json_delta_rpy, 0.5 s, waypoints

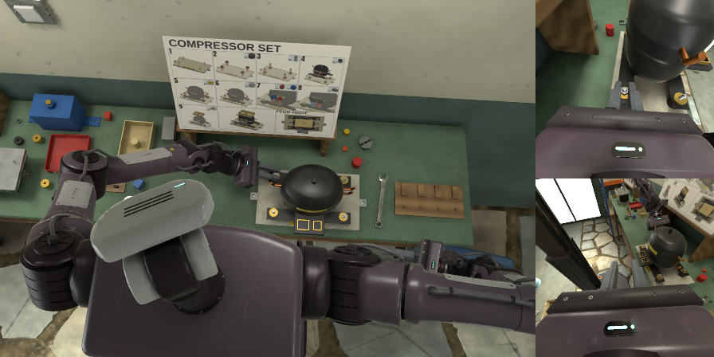R 175 -368 250, 19 90 -40, 98 -21 0, 24. L 439 -102 56, 1 -85 -53, -100 -2 1, 12. Base. Camera -10 -103 1339, 32 2 -95, 5 -100 0

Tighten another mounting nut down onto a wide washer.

{"right": {"position": {"x": -0.2, "y": -0.1, "z": 0.0}}, "left": {"position": {"x": -0.3, "y": -0.9, "z": -0.4}, "rotation": {"roll": 0.1, "pitch": 0.1, "yaw": 3.5}, "grip": 0.24}, "base": {"forward": 0.0, "left": -0.2, "turn_left": 0.0}}
